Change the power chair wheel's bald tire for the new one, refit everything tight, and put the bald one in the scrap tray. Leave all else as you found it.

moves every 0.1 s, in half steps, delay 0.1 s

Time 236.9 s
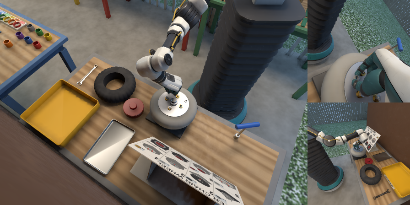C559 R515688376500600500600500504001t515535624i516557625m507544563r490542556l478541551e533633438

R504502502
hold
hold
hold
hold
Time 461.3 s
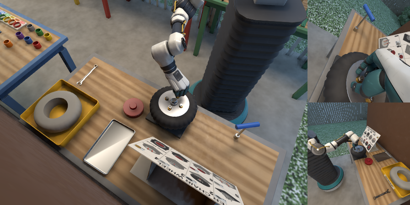C559 R522687375500600499574499433009t516530625i515565626m506543574r490540566l478539560e531639462

R488496448
R519498456
R545502495t499499500
R547498533
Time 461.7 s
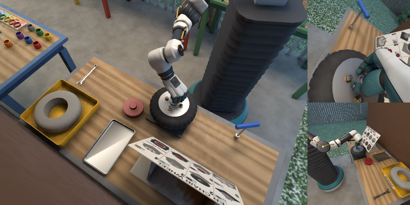C559 R524687367500600500574500433009t513529624i515564625m506543574r490540566l478539560e536641454

R516498552
R485498549t510504500
R461496508
R459496469t501501500
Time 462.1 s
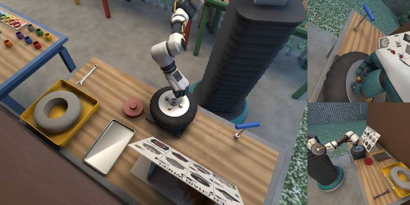C559 R522687375500600499574499433010t515529624i515565626m506543574r490540566l478539560e532639462

R487496450
R519496458
R545498495
R544496535
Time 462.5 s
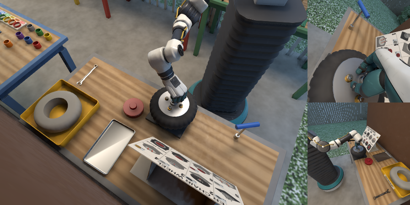C559 R524687367500600500574500433011t513527625i515564625m506543574r490540566l478539560e536641455

R516496554
R485494545t506507499
R459494504t502503500
R460498465t500501500
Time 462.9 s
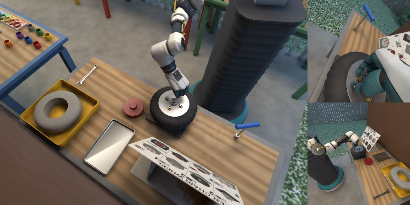C559 R522687375500600500574499433009t515530624i516564626m506543574r490540566l478539560e531639462

R490500449
R517500454
R543500493
R545496531
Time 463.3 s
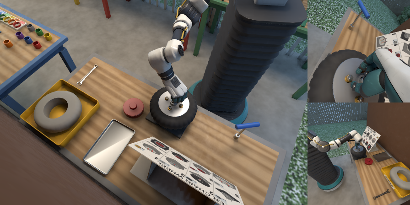C559 R524687367500600500574500433009t513529625i515564625m506543574r490540566l478539560e536641454

R517496550
R487496545t510503500
R463496506t506504499
R461498470t501501500
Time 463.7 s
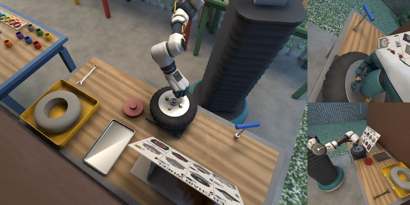C559 R522687373501600499574499433010t516530624i515567626m506543574r490540566l478539560e532640461

R491498455
R524500462
R546498499
R547494533
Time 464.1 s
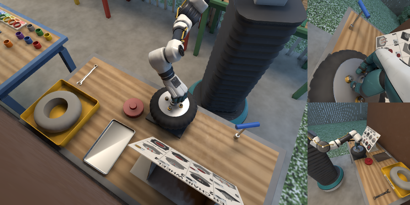C559 R524687367500600500574500433011t511528625i515564625m506543574r490540566l478539560e536642455

R517496550
R485498543t512506500
R459498506
R459500469t501501500
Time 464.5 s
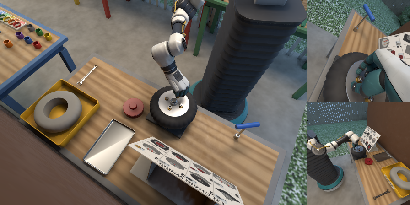C559 R522687374500600499574499433009t516529625i515564626m506543574r490540566l478539560e532640461

R489498453
R521500460
R545498497t499500500
R543494533
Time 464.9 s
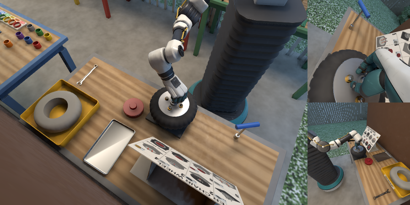C559 R524688367500600500574500433010t512528625i515564625m506543574r490540566l478539560e536641455

R514496536
R488498517t511505500
R482498500t506505499
R492498497t501501500
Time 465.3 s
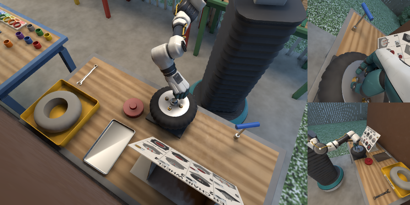C559 R524687371500600499574500433009t516530625i515564625m506543574r490540566l478539560e534641459

Rt499500500
hold
hold
hold
